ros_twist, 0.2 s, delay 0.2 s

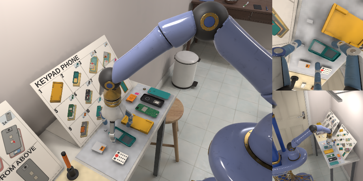R 579 115 836, 0 0 -100, -99 12 0, 90, tips 0 -58 147, 44 25 147, -44 25 147. Base. Camera 264 512 1467, 37 -66 -65, -88 -48 -1

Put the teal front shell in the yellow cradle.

twist: {linear: {x: 0.001, y: 0.000, z: -0.005}, angular: {x: 0.00, y: 0.00, z: 0.00}}
gripper: {position: 0.068}
thumb: {thumb_x: 0.000, thumb_y: 0.026, thumb_z: 0.000}
index: {index_x: 0.001, index_y: 0.000, index_z: 0.003}
middle: {middle_x: 0.004, middle_y: 0.000, middle_z: 0.003}
cmd_vel: {linear: {x: 0.000, y: 0.000}, angular: {z: 0.00}}
